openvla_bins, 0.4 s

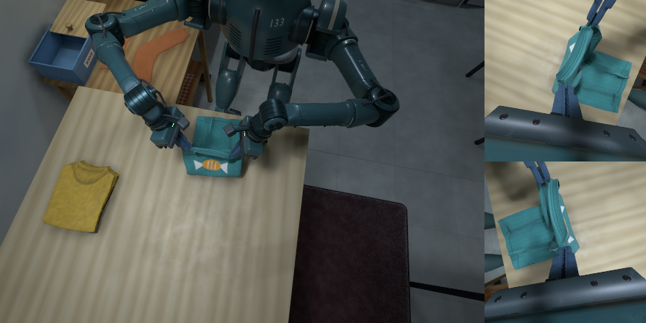R -173 -48 779, 34 48 81, -20 88 -44, 3. L -20 -28 780, -45 41 79, -5 -90 43, 3. Base. Camera 884, 4 -33 -94

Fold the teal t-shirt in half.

130 110 139 124 121 119 4 129 110 139 122 131 133 0 128 128 128
